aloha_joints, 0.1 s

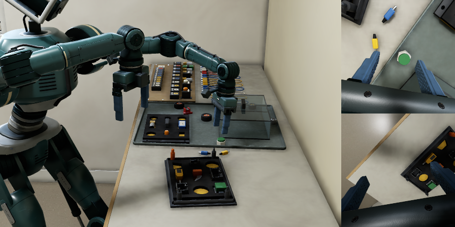R joints 111 22 -92 87 -71 97 -114, 465 -64 269, 0 0 -100, 0 100 0, 110. L joints 91 49 -99 69 99 -84 69, 544 352 84, -6 -8 -100, -77 64 0, 64. Torso joints 355. Base. Camera 1249 -1104 772, -50 79 -37, 85 53 0
[1.581, 0.852, -1.724, 1.199, 1.722, -1.469, 1.209, 0.58, 1.934, 0.386, -1.604, 1.518, -1.239, 1.691, -1.995, 1.00, 0.355, 0.000, 0.000, 0.000]

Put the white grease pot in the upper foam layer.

[1.573, 0.857, -1.715, 1.166, 1.745, -1.485, 1.170, 0.37, 1.934, 0.385, -1.604, 1.518, -1.239, 1.691, -1.995, 1.00, 0.355, 0.000, 0.000, 0.000]
